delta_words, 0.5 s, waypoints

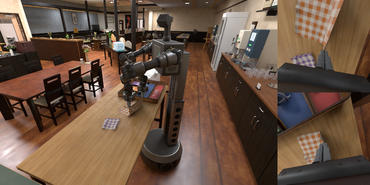R 44 714 1321, 0 100 0, 85 0 -53, 2. L -90 711 1117, 0 100 0, 85 0 -53, 2. Base. Camera 841, 0 45 89, 100 0 0

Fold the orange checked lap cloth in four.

R left 14 down 1 away 8 tipaway 0 open 1 L left 13 away 9 tipaway 0 open 1 B500500500
